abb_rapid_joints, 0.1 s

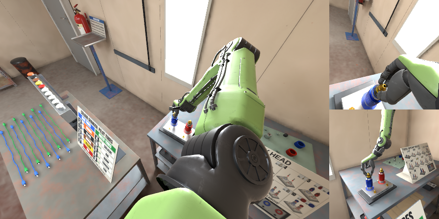R joints -65 103 104 -36 148, 362 -512 990, 8 9 -99, 68 -74 -1, 16, tips 14 29 124, 24 59 126, 6 61 126, -10 43 56. Torso joints 893. Base. Head -52 50. Camera 97 -62 1644, 39 -51 -77, -79 -61 0
MoveAbsJ [-64.7,103.0,103.8,-36.1,147.7], vmax, fine, tool0;
g_MoveTo 16.1;
Set_thumb [14.4,29.1,124.4];
Set_index [24.3,59.4,125.6];
Set_middle [6.5,60.9,125.6];
Set_ring [-9.9,43.0,55.9];
Set_torso [893.0];
Set_base [0.0,0.0,0.0];
Set_head [-52.1,50.0];

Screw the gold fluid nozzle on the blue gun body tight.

MoveAbsJ [-64.9,103.3,103.7,-35.9,148.0], vmax, fine, tool0;
g_MoveTo 25.3;
Set_thumb [14.4,23.6,124.4];
Set_index [24.3,66.4,125.6];
Set_middle [6.6,67.5,125.6];
Set_ring [-9.9,42.6,56.1];
Set_base [0.1,0.0,0.0];
